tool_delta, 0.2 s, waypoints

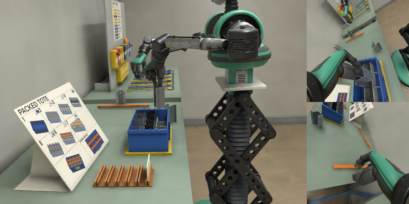R -89 329 1900, 0 100 0, -55 0 -83, 24, tips 15 27 124, 23 66 125, 6 67 125, -10 40 66, -21 40 59. L 11 282 1348, 0 100 2, 32 2 -95, 0, tips 14 -39 124, 24 -50 126, 6 -52 125, -10 -43 56, -22 -42 50. Base. Camera 507, -1 25 97, 100 4 0

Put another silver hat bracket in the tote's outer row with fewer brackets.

R500500500500500500501t500500500i500500500m500500500r500500500l500500499 L490553504500502524501t507462478i494521489m498518488r500501500l501501500 B500500500
